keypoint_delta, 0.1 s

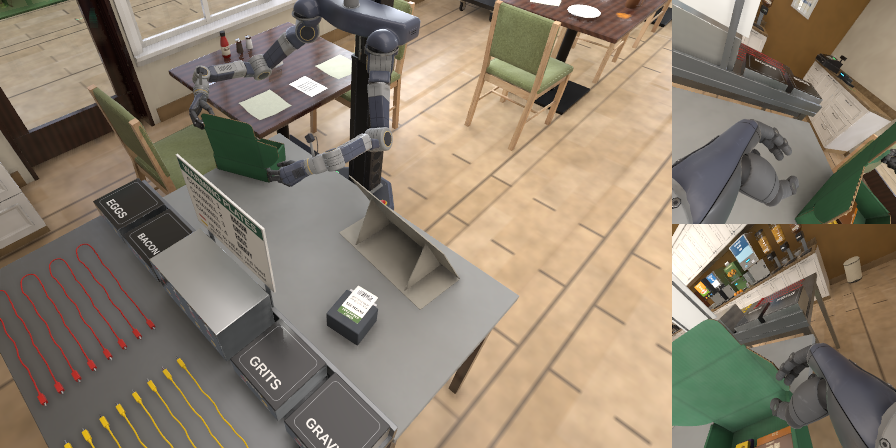R -516 1071 1509, 66 42 -62, -72 10 -69, 25, tips 15 28 124, 24 68 125, 6 68 125, -9 40 66, -21 39 59. L -221 1071 1228, -64 42 64, 67 -9 74, 30, tips 15 -25 124, 24 -69 125, 6 -70 125, -10 -40 66, -21 -39 60. Base. Camera 2035, 0 75 67, 100 0 0

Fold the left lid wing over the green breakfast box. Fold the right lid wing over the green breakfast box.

R499501499505500505496501496t500496501i500502501m500502501r500500501l500500501 L499501500503499503497500496t500501501i500500501m500500500r500501500l500500500 B500500500
